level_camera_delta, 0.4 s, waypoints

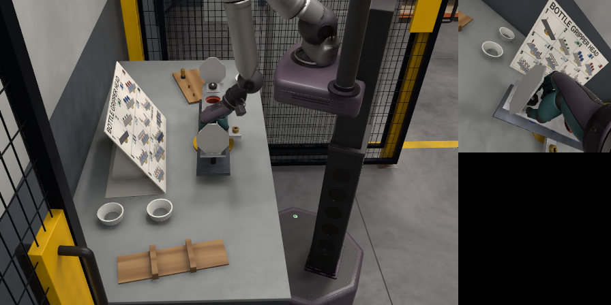R -49 882 1142, 0 100 0, -100 0 2, 22, tips 14 21 124, 16 71 126, 6 45 70, -10 42 62, -22 41 56. Base. Camera 1033, 0 63 77, 100 0 0

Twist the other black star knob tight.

R499500500500500500486t482510500i517490500m500500499r500500500l500500500 B500500500
